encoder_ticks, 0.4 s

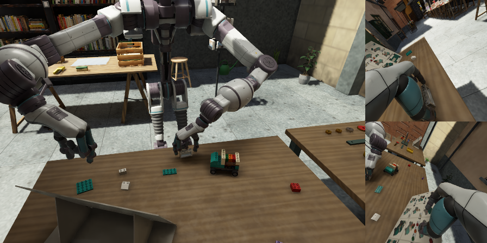R joints 73 55 -61 70 103 -70 -52, 766 -428 319, 0 0 -100, 52 86 0, 26, tips 22 26 153, 22 90 155, 9 54 92. L joints 56 37 -83 102 75 -47 -34, 492 -25 38, 0 0 -100, 0 100 0, 52, tips 22 -9 153, 22 -107 155, 9 -54 92. Torso joints 568. Base. Camera 1313 -267 723, -83 23 -52, 27 96 -1
2884,2675,1356,2843,3215,1249,1455,26,22,26,153,22,90,155,9,54,92,2684,2471,1109,3207,2896,1517,1664,52,22,-9,153,22,-107,155,9,-54,92,568,0,0,2048

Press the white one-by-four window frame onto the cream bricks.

2883,2675,1356,2843,3215,1249,1455,25,22,26,153,22,90,155,9,54,92,2684,2471,1109,3206,2897,1517,1663,35,22,-22,153,22,-95,155,9,-54,92,568,0,0,2048
